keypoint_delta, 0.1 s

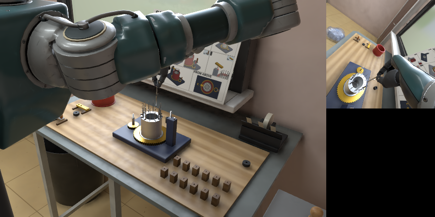R -5 406 924, -8 99 9, -69 -12 71, 0, tips 15 41 124, 17 52 125, 6 45 63, -10 43 56, -22 42 51. Base. Camera 636, 2 48 88, 100 -4 0

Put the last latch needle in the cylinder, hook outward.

R500517500501500500501500500t501511496i502488496m500499500r500500500l500500500 B500500500
